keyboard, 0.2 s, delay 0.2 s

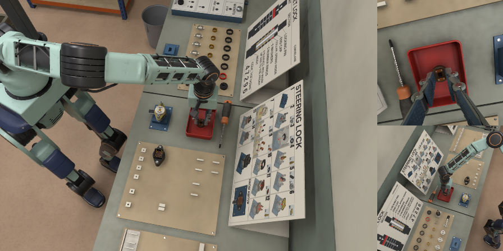R 48 933 545, 0 100 0, -99 0 12, 24. Base. Camera 1768, 0 87 49, 100 0 0

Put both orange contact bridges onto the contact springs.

> x10
